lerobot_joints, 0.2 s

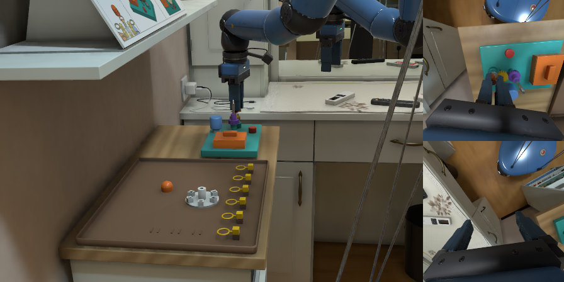R joints 35 -6 118 0 -112 -35, 334 -391 157, 0 0 -100, 0 100 0, 94. L joints -36 31 56 0 -87 41, 513 -97 90, 0 0 -100, -9 100 0, 12. Torso joints 845. Base. Camera -92 1110 481, 47 -81 -34, -87 -48 -5
{"right_j1.pos": 34.6, "right_j2.pos": -5.8, "right_j3.pos": 118.0, "right_j4.pos": 0.0, "right_j5.pos": -112.2, "right_j6.pos": -34.6, "right_grip.pos": 100, "left_j1.pos": -35.9, "left_j2.pos": 31.0, "left_j3.pos": 55.9, "left_j4.pos": -0.1, "left_j5.pos": -86.9, "left_j6.pos": 41.1, "left_grip.pos": 13, "t1.pos": 845.0, "forward.pos": 0.0, "left.pos": 0.0, "turn_left.pos": 0.0}

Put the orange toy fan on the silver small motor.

{"right_j1.pos": 34.6, "right_j2.pos": -5.8, "right_j3.pos": 117.9, "right_j4.pos": 0.0, "right_j5.pos": -112.2, "right_j6.pos": -34.6, "right_grip.pos": 100, "left_j1.pos": -35.9, "left_j2.pos": 31.3, "left_j3.pos": 54.5, "left_j4.pos": -0.1, "left_j5.pos": -85.7, "left_j6.pos": 41.1, "left_grip.pos": 0, "t1.pos": 845.0, "forward.pos": 0.1, "left.pos": -0.1, "turn_left.pos": 0.0}
